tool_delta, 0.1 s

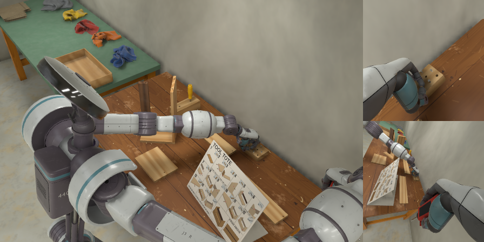R 503 1045 780, 0 100 -1, 0 1 100, 34, tips 7 29 151, 30 80 153, 8 88 154. L 358 1469 1435, 7 100 3, -91 8 -41, 0, tips 24 -46 132, 27 -70 135, 9 -56 78. Base. Camera 1500, -1 66 75, 100 1 0

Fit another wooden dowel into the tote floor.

R500500499500500500485t513547483i499473488m499481493 L500500500t501496498i501505498m500500501 B500500500
